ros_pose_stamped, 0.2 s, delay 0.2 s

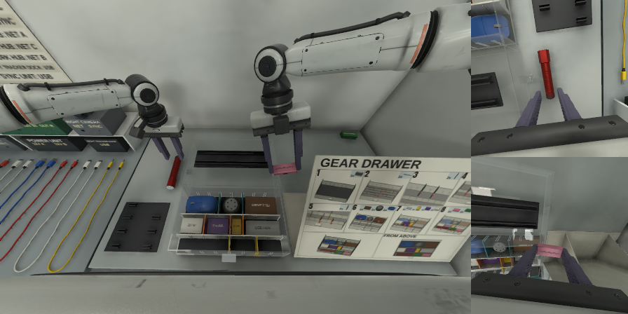R 399 -138 147, -33 -24 -91, -1 -96 26, 63. L 512 230 52, 0 0 -100, 0 100 0, 42. Base. Head 0 52. Camera 145 0 514, 62 0 -79, 0 -100 0
right_pose: {position: {x: 0.3995, y: -0.1379, z: 0.1474}, orientation: {x: 0.977, y: -0.029, z: -0.164, w: 0.130}}
right_gripper: {position: 0.0630}
left_pose: {position: {x: 0.5124, y: 0.2303, z: 0.0524}, orientation: {x: -0.001, y: -1.000, z: 0.000, w: 0.000}}
left_gripper: {position: 0.0423}
base: {forward: 0.0000, left: 0.0000, turn_left: 0.000}
head: {pan: 0.001, tilt: 0.907}

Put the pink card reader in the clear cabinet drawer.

right_pose: {position: {x: 0.3350, y: -0.0901, z: 0.1450}, orientation: {x: 0.970, y: -0.035, z: -0.165, w: 0.174}}
right_gripper: {position: 0.0571}
left_pose: {position: {x: 0.5124, y: 0.2306, z: 0.0519}, orientation: {x: -0.001, y: -1.000, z: 0.000, w: 0.000}}
head: {pan: 0.003, tilt: 0.906}
